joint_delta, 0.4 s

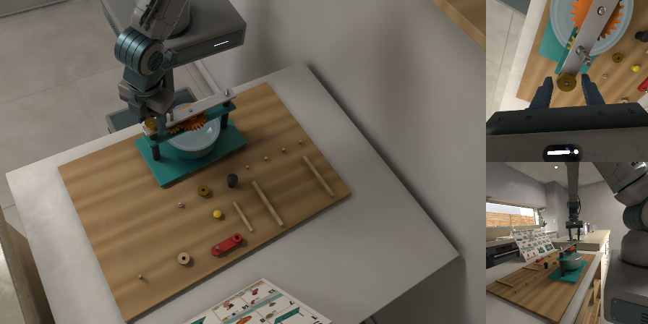R joints -25 31 -65 125 39 48 172, 407 -186 192, 1 0 -100, 84 55 0, 45. Torso joints 579. Base. Camera 927 -333 954, -38 33 -87, 50 86 11

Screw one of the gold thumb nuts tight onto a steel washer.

R545461564501445473281500 B500500500
